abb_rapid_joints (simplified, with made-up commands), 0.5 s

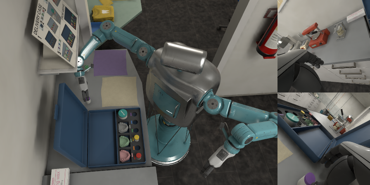R joints 57 89 -65 98 -46 50 108, 429 -401 82, 10 16 -98, 52 83 19, 50, tips 15 14 125, 21 79 126, 4 79 125. L joints 66 114 -23 126 108 -78 25, 329 415 339, 0 0 -100, -100 0 0, 96, tips 15 12 123, 21 -106 124, 4 -106 125. Torso joints 298. Base. Camera 827 399 1454, -40 -36 -84, -71 70 4
T_ROB_R: MoveAbsJ [57.3,89.3,-64.9,98.1,-45.5,49.9,107.8], v10, fine, tool0;
T_ROB_R: g_MoveTo 49.9;
T_ROB_R: Set_thumb [15.1,14.3,124.7];
T_ROB_R: Set_index [21.3,79.2,125.6];
T_ROB_R: Set_middle [3.8,79.1,125.3];
T_ROB_L: MoveAbsJ [66.0,113.7,-22.8,125.9,108.4,-77.6,24.9], v10, fine, tool0;
T_ROB_L: g_MoveTo 96.0;
T_ROB_L: Set_thumb [15.1,12.0,123.1];
T_ROB_L: Set_index [21.2,-105.6,124.2];
T_ROB_L: Set_middle [4.1,-106.2,125.3];
Set_torso [298.5];
Set_base [0.0,0.0,0.0];

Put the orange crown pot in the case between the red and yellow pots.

T_ROB_R: MoveAbsJ [62.1,77.1,-62.6,78.6,-52.5,60.2,108.6], v200, fine, tool0;
T_ROB_R: g_MoveTo 50.0;
T_ROB_R: Set_thumb [15.3,14.1,124.7];
T_ROB_R: Set_index [21.3,79.4,125.7];
T_ROB_R: Set_middle [3.8,79.2,125.3];
